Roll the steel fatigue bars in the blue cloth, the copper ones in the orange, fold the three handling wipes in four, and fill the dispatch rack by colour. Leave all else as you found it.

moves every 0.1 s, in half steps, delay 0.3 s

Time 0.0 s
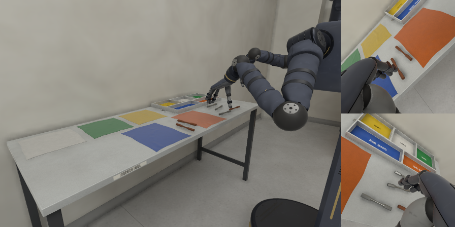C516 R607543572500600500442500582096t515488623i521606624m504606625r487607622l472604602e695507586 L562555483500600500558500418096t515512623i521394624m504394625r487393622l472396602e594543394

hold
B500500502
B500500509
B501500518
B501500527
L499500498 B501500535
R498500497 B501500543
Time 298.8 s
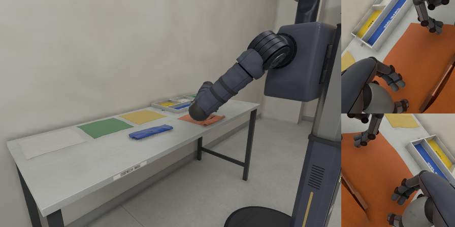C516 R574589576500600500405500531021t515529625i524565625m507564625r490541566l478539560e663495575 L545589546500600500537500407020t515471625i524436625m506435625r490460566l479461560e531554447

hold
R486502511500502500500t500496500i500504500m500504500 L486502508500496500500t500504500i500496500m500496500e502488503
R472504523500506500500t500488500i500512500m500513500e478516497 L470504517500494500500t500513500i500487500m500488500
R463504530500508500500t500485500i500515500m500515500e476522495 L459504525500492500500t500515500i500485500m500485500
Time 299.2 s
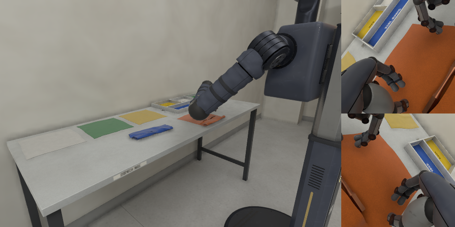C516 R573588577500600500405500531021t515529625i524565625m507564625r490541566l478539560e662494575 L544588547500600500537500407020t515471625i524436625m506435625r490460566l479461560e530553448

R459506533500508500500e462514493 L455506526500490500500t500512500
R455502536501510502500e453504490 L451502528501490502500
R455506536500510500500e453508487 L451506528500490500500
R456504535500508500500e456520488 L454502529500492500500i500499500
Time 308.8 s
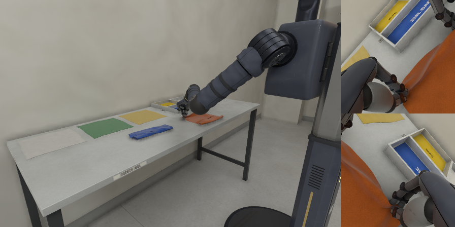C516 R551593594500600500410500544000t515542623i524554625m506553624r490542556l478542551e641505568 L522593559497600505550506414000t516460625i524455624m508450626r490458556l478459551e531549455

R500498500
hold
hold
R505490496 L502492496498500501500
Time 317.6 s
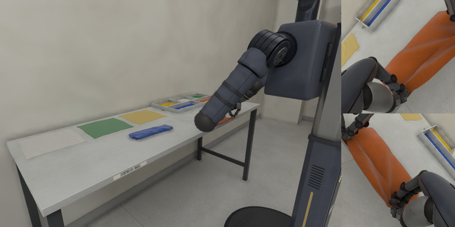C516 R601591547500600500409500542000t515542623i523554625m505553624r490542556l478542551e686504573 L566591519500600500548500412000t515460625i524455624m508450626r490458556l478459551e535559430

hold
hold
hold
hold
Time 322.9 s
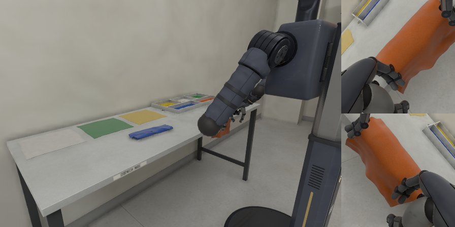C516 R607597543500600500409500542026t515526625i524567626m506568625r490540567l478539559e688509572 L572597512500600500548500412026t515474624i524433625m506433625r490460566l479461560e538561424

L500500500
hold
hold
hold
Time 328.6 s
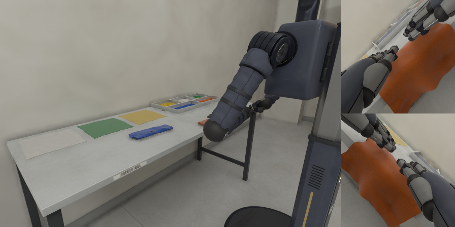C516 R601602542464592514414461535030t557603575i526643597m505653602r483645598l460623585e697525564 L574602519483592534541538417029t555396574i526359600m504346602r483358601l460377585e543564417

R498516501t501500500 L498518501
R498518501 L498516501
R498516501t501500500 L498514501
R498514501t499500500 L498512501
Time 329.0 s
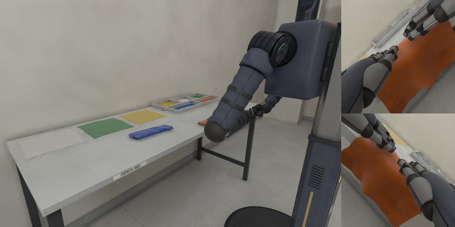C516 R600607542463591516415459534029t555604574i526643597m505653602r483645598l460623585e696528563 L574607519482592536540540418029t555396574i526359600m504346602r483358601l460377585e543564417

R498510501 L500510500
R500508500t501500500 L500508500r499497496
R500506500t499501500r500499501 Lr499497496
Rt498501500m500498503 Lm500501501r499497495
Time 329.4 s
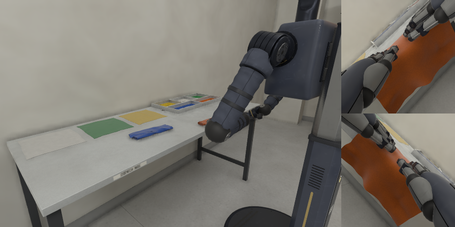C516 R600610543462591516415459534030t557604574i526643597m504654601r483645597l460623585e695530562 L574610519482591536540540418029t555396574i526359600m504346602r483357600l460377585e544565417

Rt501500500r500498502 Lm500502502r500498496
Rt498500500m500497504r500498503 Lr500498496
Rt499500500m500496505 Lr500498495
Rt497501500 Lm501503503r500497494
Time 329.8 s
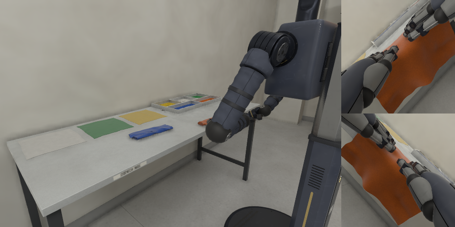C516 R599611543462591516416458534031t556604574i526643597m504655599r483646596l460623585e695531562 L574610519482591537540541418029t555396574i526359600m504345600r482355598l460377585e544565417

Rt493503500m500495505r500497503
Rt498501500 Lm501504504r500501502
Rt501500500r500497503 Lr500501503
Rt501500500m500495505 Lm500504505r500502504
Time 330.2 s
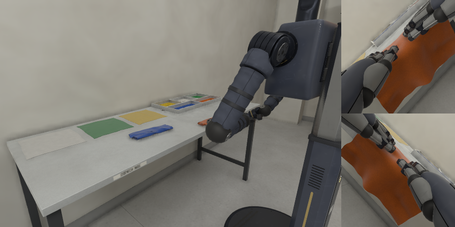C516 R599611543461591516416458534030t556604574i526643597m504655600r482646596l460623585e695531562 L574610519482591536540541418029t555396574i526359600m504345600r482354595l460377585e544565417

Rt501500500 Lr500502502
Rt501499500 Lm500504505
hold
Rt501499500m501496505 Lm500505505
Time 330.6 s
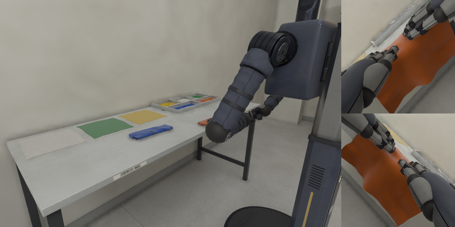C516 R599611543461591517416458534029t554605574i526643597m504654601r482645597l460623585e695531562 L574610519482591537540541418029t555396574i526359600m505346600r482354596l460377585e544565417

hold
Rt498501500m501495506 Lm500505505
R498506504m500495506e492496506 L497504502
R495506506t499501500r499498503e489494508 L492504506m500505506
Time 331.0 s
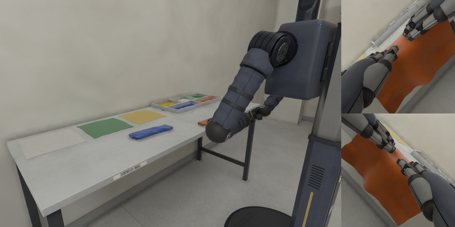C516 R599611543461591517416458534030t557603574i526643597m504654601r482645597l460623585e695531562 L574610519482591537540541418029t555396574i526359600m504346601r482355597l460377585e544565417

R492504509t502500500 L490504510
R490504510t501500500 L488504511
R488506511r500497503 L488504511r500500501
R487506512r500498502 L486504511i501497496
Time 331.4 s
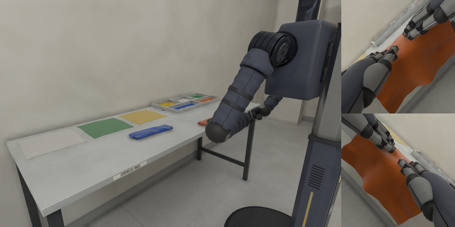C516 R599611543461591517416458534029t554604574i526643597m505654601r482645597l460623585e694531562 L573610520482591537540541418029t555396574i526359600m504346601r482355597l460377585e544565417

R486506515t501499500m501495506 L484504512i501497496
R485506516r501498501 L483506515i501497495
R483504515t499500500m500494505 L483506515i500498496
R485504513t499500500r501499500 L483504515i500498496
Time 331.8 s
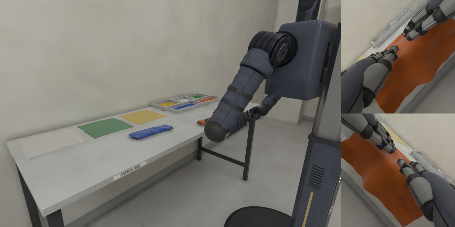C516 R596610546461591517416458534029t556604574i526643597m504654602r482644598l460623585e692530563 L571610522481591537540542418029t555396574i526358599m505347603r482354597l460377585e543565418

R486506515 L483506515i500498495e488492514
R485506516 L483506515i500498495
R486506515 L484506512i500497493
R487504512r500501500 L484504512i501496492
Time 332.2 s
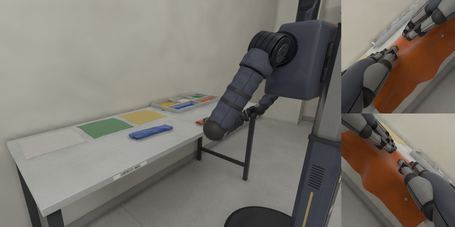C516 R593610549461591516416458534030t556604574i526643597m504653602r482643599l460623585e690530564 L568610525481591537540542418030t555396574i527356597m505346602r482355597l460377585e542564420

R488504511m500495506 L487504512i500498497
R490504513m500495506r500502499e485494506 L488502511i500502503
R491504512r500501499e486492508 L490504510i499504507
R492504509m500495506 L489504508
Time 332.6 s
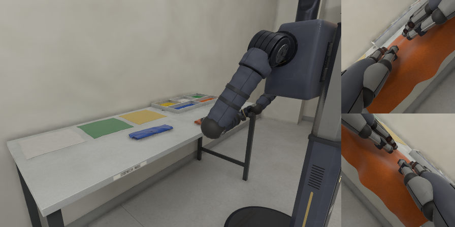C516 R590611552461591516416458534029t555604574i526643596m504653602r483643598l460623585e688530564 L565610528481591537540541418031t555396574i527354592m505347602r482355597l460377585e540563422

hold
Li500501501
Rm500495505 Lm499504505
R500506503
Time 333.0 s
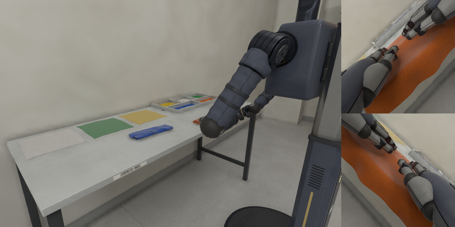C516 R588610554461591516416458534030t555604574i526643597m505653602r482645598l460623585e686529565 L563610530481591537540541418030t555396574i527356596m505347602r482355597l460377585e540563423

Rm500496505
hold
hold
R500504500m499495505 Lm499505504
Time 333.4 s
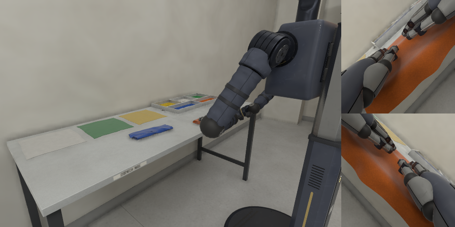C516 R588610554461591516416458534030t555604574i526643597m505653602r482645597l460623585e686529565 L563610530481591537540541418030t555396574i527356597m505346602r482355597l460377585e540563423

Rm499496504
Rm499496504
Rm499495505
L498504501499500498500
